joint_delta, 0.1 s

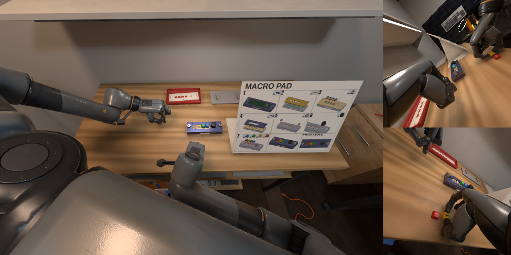R joints 21 12 -81 111 -15 -96 81, 338 114 8, 0 0 -100, 100 9 0, 5, tips 17 30 108, 25 58 109, 6 45 64, -13 42 57. L joints 69 97 -122 112 27 36 31, 450 287 58, 19 -36 -91, -43 81 -41, 0, tips 34 -48 86, 23 -37 119, 6 -44 75, -13 -40 67. Torso joints 634. Head 22 56. Camera 116 27 597, 52 21 -83, 37 -93 0

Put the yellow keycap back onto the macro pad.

R503496505504503493494495t501506498i500494497m500500500r500501499 Lt491502495i501490505m500500500r500500500
